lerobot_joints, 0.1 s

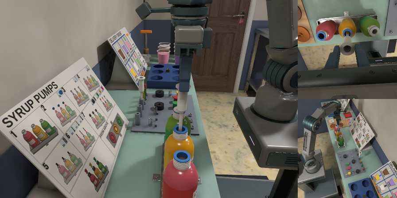R joints -19 18 28 86 -8 77 48, 438 345 1091, 0 0 -100, -1 -100 0, 32. Torso joints 455. Camera 471 777 1265, 9 -89 -45, -100 -10 0
{"j1.pos": -19.0, "j2.pos": 18.3, "j3.pos": 27.7, "j4.pos": 86.0, "j5.pos": -7.7, "j6.pos": 76.9, "j7.pos": 47.5, "grip.pos": 29, "t1.pos": 454.6}

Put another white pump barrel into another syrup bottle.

{"j1.pos": -19.2, "j2.pos": 19.2, "j3.pos": 27.3, "j4.pos": 90.7, "j5.pos": -8.2, "j6.pos": 71.3, "j7.pos": 48.0, "grip.pos": 0, "t1.pos": 454.7}
